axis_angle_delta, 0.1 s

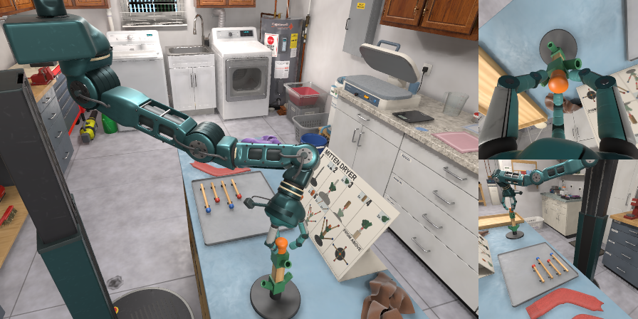R 392 -469 244, 0 0 -100, 96 29 0, 41, tips 0 -29 152, 25 14 152, -25 14 152. Base. Camera 7 -872 834, 45 73 -52, 85 -52 1

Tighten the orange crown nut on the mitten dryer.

position: 0.0 0.0 0.0; rotation: 0.00 0.00 1.00 8.5; gripper: 4.1; thumb: 0.0 0.0 0.0; index: 0.0 0.0 0.0; middle: 0.0 0.0 0.0
base: 0.0 0.0 0.0
